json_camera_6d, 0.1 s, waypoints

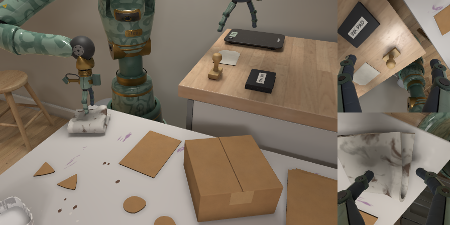R -237 -17 808, -1 92 40, -1 -40 92, 50, tips 0 -29 96, 0 31 97. L 170 -213 668, -1 83 56, -93 20 -31, 83, tips 0 50 96, 0 -49 97. Camera 477, 1 -83 -56
{"right": {"position": [-0.237, -0.017, 0.808], "rotation": [-1.000, -0.004, -0.007, -0.005, -0.403, 0.915], "gripper": 0.050, "thumb": [0.000, -0.029, 0.096], "index": [0.000, 0.031, 0.097]}, "left": {"position": [0.170, -0.213, 0.668], "rotation": [0.366, 0.521, -0.771, -0.931, 0.198, -0.308], "gripper": 0.083, "thumb": [0.000, 0.050, 0.096], "index": [0.000, -0.049, 0.097]}}

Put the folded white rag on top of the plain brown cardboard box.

{"right": {"position": [-0.237, 0.005, 0.822], "rotation": [-1.000, -0.002, -0.007, -0.005, -0.408, 0.913], "gripper": 0.043, "thumb": [0.000, -0.027, 0.096], "index": [0.000, 0.025, 0.097]}, "left": {"position": [0.170, -0.212, 0.668], "rotation": [0.366, 0.521, -0.771, -0.931, 0.198, -0.308], "gripper": 0.083, "thumb": [0.000, 0.050, 0.096], "index": [0.000, -0.049, 0.097]}}
